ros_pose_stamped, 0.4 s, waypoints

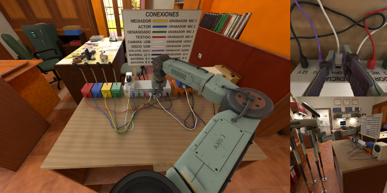R 779 -78 46, 13 2 -99, -6 100 1, 16. Base. Head 0 41. Camera 240 0 505, 75 0 -66, 0 -100 0
pose: {position: {x: 0.7786, y: -0.0777, z: 0.0459}, orientation: {x: -0.028, y: 0.998, z: 0.006, w: 0.064}}
gripper: {position: 0.0158}
base: {forward: 0.0000, left: 0.0000, turn_left: 0.000}
head: {pan: 0.001, tilt: 0.719}

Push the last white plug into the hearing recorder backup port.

pose: {position: {x: 0.7811, y: -0.0777, z: 0.0480}, orientation: {x: -0.028, y: 0.998, z: 0.006, w: 0.064}}
gripper: {position: 0.0089}
base: {forward: 0.0000, left: -0.0001, turn_left: 0.000}
